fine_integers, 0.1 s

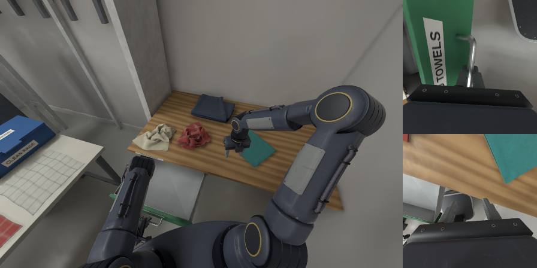R 439 -264 970, 0 0 -100, -8 -100 0, 60. L 301 217 689, 52 -30 -80, -70 39 -60, 12. Base. Head -12 48. Camera 50 -18 1602, 65 -14 -74, -21 -98 0
43885,-26437,96969,-31373,1331,-10,5952,30065,21716,68930,-13693,23506,-7891,1171,0,0,0,-2100,8378

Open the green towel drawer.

43879,-26421,96981,-31377,1332,-10,5952,29010,22467,68722,-13673,23819,-7397,0,-1,5,0,-2110,8401
